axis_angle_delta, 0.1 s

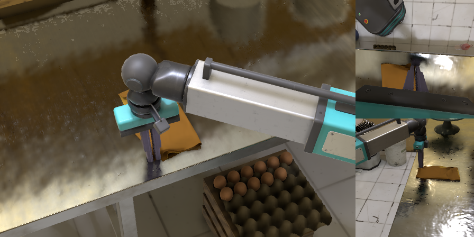R -2 722 834, 4 -4 -100, -64 77 -5, 6. Camera -727 350 1912, 60 25 -76, 38 -93 -1

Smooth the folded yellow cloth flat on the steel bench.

position: 0.2 -0.2 0.4; rotation: 0.75 0.67 0.01 0.5; gripper: 0.8
